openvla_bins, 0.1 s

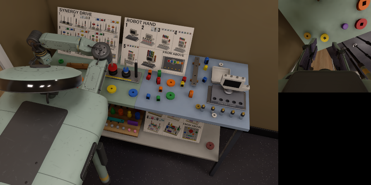R -532 -125 1471, 0 61 79, 78 49 -38, 47. Base. Camera 1175, 0 -61 -79

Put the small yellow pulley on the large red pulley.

128 130 131 128 128 128 100 128 128 128
